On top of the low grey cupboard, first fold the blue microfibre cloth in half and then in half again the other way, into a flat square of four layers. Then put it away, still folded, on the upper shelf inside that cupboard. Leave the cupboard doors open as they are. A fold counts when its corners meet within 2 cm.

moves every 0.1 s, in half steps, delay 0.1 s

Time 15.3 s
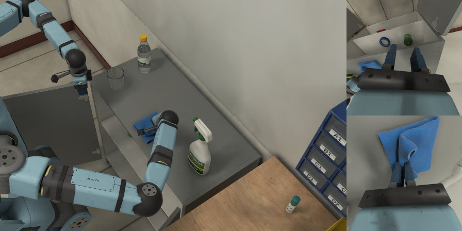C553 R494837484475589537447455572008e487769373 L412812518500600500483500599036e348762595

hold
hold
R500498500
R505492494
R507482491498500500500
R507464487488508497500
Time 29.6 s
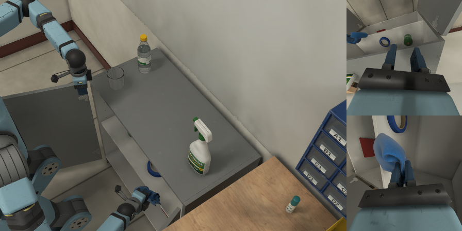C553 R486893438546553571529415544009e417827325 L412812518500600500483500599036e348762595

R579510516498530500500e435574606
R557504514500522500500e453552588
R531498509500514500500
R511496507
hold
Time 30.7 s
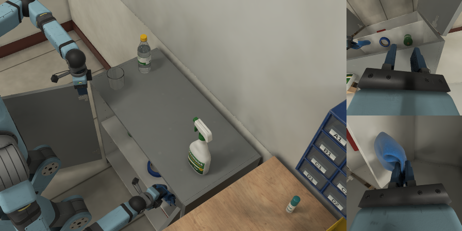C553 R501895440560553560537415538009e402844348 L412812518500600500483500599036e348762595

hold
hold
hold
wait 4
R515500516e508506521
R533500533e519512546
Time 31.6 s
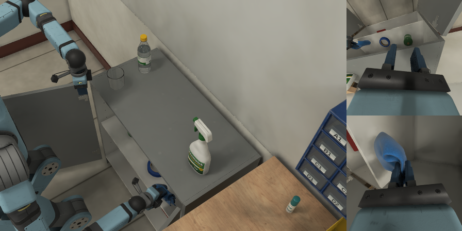C553 R501895440560553560538415537009e402844348 L412812518500600500483500599036e348762595

R553502552e540512564
R566502565e559508572
R571502572e567500577
R571504572e570494579
R569506571e572488580
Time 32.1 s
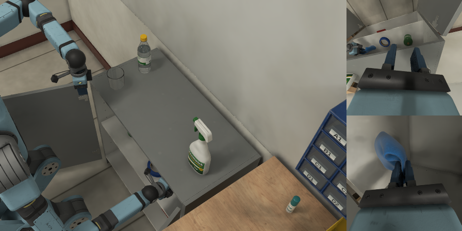C553 R516895455560553560537415537009e414846365 L412812518500600500483500599036e348762595

R569512569500500502500e575480578
R560526562
R546538547498500504500
R513542511495502506500
R482542480495502506500
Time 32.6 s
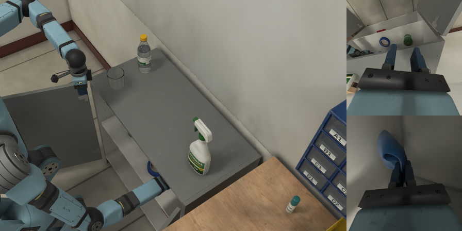C553 R534902473559554559538416538009e435839386 L412812518500600500483500599036e349762595

R466538462495500506500
R464528456495500506500
R464524454493500507500
R466524454491500509500
R468528455491500511500
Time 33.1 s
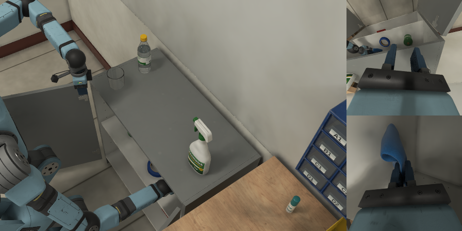C553 R525911462556561556543421543009e427842377 L412812518500600500483500599036e348762595

R468536457491500513500
R468540461489500513500
R467540465489500511500
R467540467489500511500
R469536469489500511500
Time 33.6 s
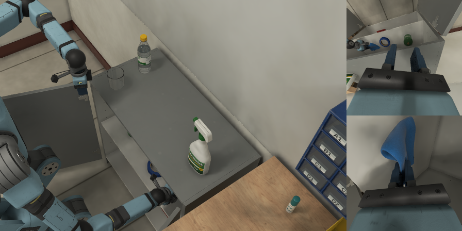C553 R517920452550570551550429549009e424843372 L412812518500600500483500599036e348762595

R476530477491500509500
R485520486493500505500e488506503
R493510493496500504500e489504505
Re496502502
R500500498
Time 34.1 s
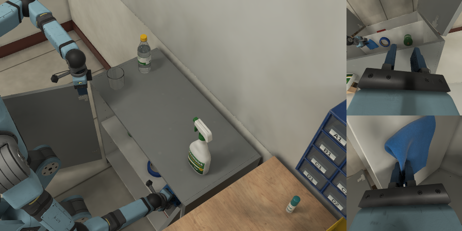C553 R511926447546576546554435554009e421845371 L412812518500600500483500599036e348762595

hold
R502500500
R507490507496500504500
R515480516493500505500
R524468525493500505500
R529460529493500505500
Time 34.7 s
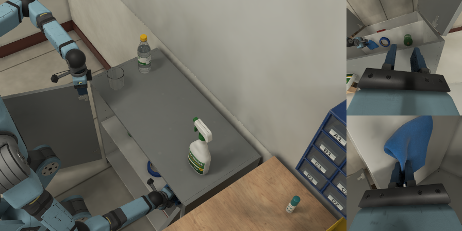C553 R513924448544578544555438555009e422844372 L412812518500600500483500599036e348762595

R529456529495500508500
R529454531495500506500
R531456531
R531460531
R526468525
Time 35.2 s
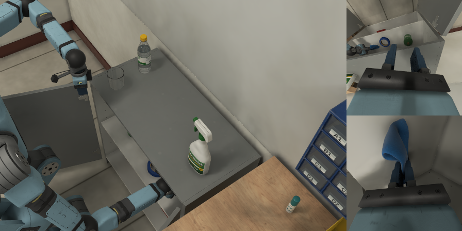C553 R522911457541582541558442558009e430841379 L412812518500600500483500599036e348762595

R516476520500500500500
R500492516498500504500
R481510512493500507500e492504519
R469520507487500513500e490504517
R464526500482500516500e505496507
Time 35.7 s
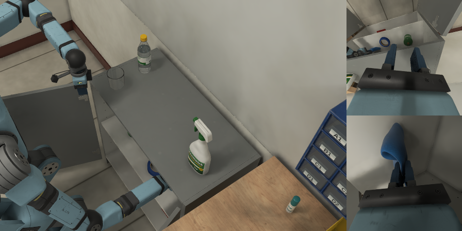C553 R522909462538584538559446560009e431841383 L412812518500600500483500599036e348762595

R465532490482500518500e519490496
R468538481482500518500e523488490
R472540475486500515500e520490486
R472540475491500509500e505496488
R474538475
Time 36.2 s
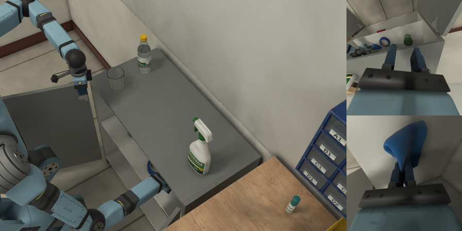C553 R514917459527593526566463566009e435839381 L412812518500600500483500599036e348762595

R478536480
R485528484502500500500
R491520489502500498500
R495510491
R498504498500500500500
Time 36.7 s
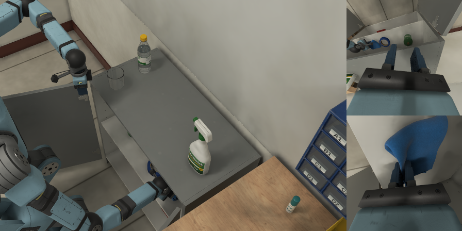C553 R509926454526593526566463566009e432840378 L412812518500600500483500599036e348762595

R500502500
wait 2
R500500500
hold
R500498500500500500500
R505488507502500498500
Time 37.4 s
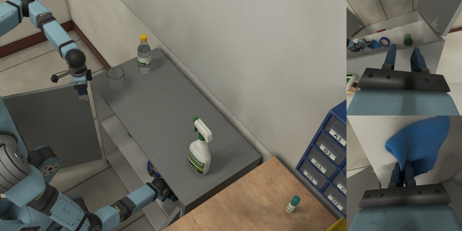C553 R509926453527593527566462565009e432840378 L412812518500600500483500599036e348762595

R513474513505500494500
R522460520509500491500
R528450525511500487500
R533444527514500485500
R535442528516500485500e500500496
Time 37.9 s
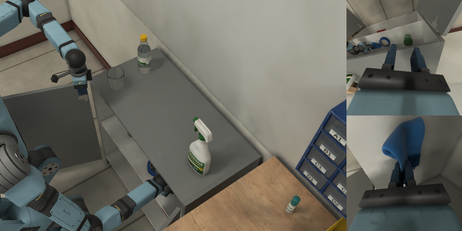C553 R515915459535587534562451562009e433840376 L412812518500600500483500599036e348762595

R538446526516500485500e502500500
R538452524516500485500e506496501
R541460516514500485500
R539470510513500487500
R532482503509500491500
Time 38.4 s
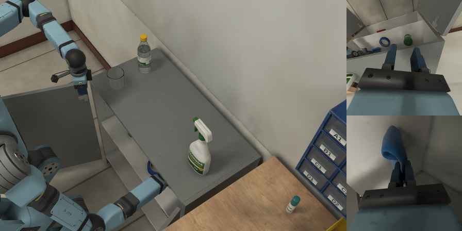C553 R524904464544578544555437555009e435839377 L412812518500600500483500599036e348762595

R522490498507500495500
R512496497504500496500
hold
hold
hold
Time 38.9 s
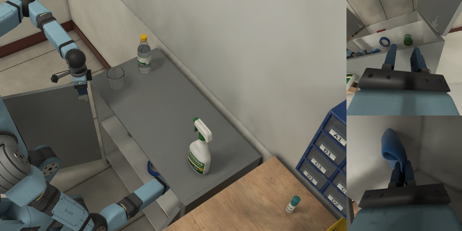C553 R528902464547575547553433553009e437838377 L412812518500600500483500599036e348762595

hold
R500500500502500498500
hold
hold
hold
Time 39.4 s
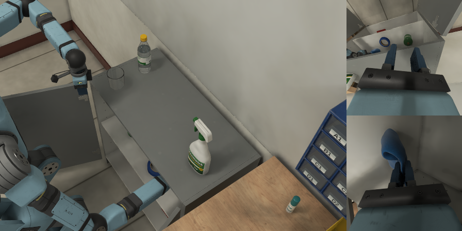C553 R528902464547574547553433552009e437838376 L412812518500600500483500599036e348762595

hold
hold
hold
hold
hold
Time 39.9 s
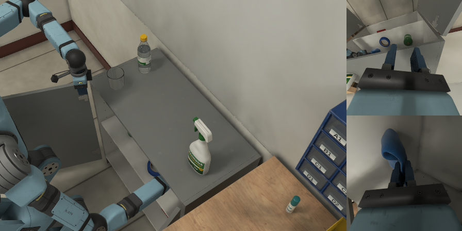C553 R528902464547574547553433552009e437838376 L412812518500600500483500599036e348762595

hold
hold
R493510493498500502500
R487522487493500505500
R482528480491500507500
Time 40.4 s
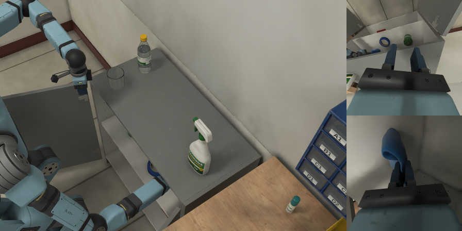C553 R527903463546576546554435553009e437838376 L412812518500600500483500599036e348762595

R481528474491500509500
R477530470489500511500
R477530470489500513500
R477536470489500511500
R475540471491500509500
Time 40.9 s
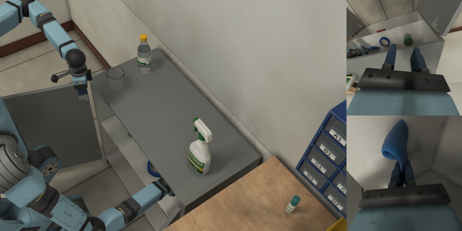C553 R521913455538584538560446560009e436838373 L412812518500600500483500599036e348762595

R473544473493500507500
R473544473493500505500e482508496
R475540473496500504500e480508496
R476536475
R480528480500500500500
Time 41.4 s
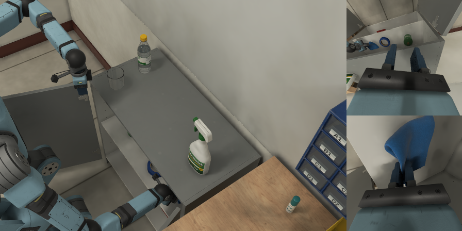C553 R514923448535587534562451562009e432840371 L412812518500600500483500599036e348762595

R487520487502500498500
R495510493
hold
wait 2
L500502500
Re498506496 L500506500e500502500
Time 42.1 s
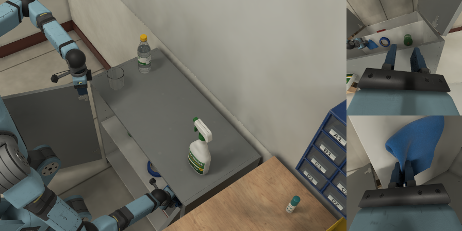C553 R512927446536586536561450561009e430840370 L412812518500600500483500599036e348762595

L500510500e500506502
Re499516490 L500514500e500514500
Re499516490 L500518500e500520500
Re497520488 L500524500e500524500
Re497524486 L500528500e500528500
